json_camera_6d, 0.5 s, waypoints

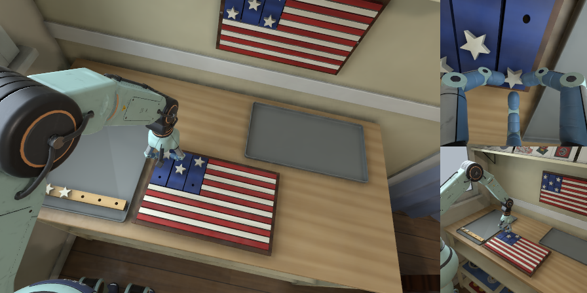R -176 21 837, -11 46 88, -85 -50 16, 28, tips 0 -23 134, 19 10 133, -18 11 133. Base. Camera 1647, 10 -46 -88
{"arm": {"position": [-0.176, 0.021, 0.837], "rotation": [-0.511, 0.736, -0.445, -0.853, -0.497, 0.157], "gripper": 0.028, "thumb": [0.000, -0.023, 0.134], "index": [0.019, 0.010, 0.133], "middle": [-0.018, 0.011, 0.133]}, "base": [0.000, 0.000, 0.000]}

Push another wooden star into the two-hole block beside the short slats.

{"arm": {"position": [-0.179, 0.020, 0.831], "rotation": [-0.511, 0.735, -0.446, -0.853, -0.497, 0.158], "gripper": 0.033, "thumb": [0.000, -0.025, 0.133], "index": [0.021, 0.012, 0.133], "middle": [-0.021, 0.012, 0.133]}, "base": [0.000, 0.000, 0.000]}
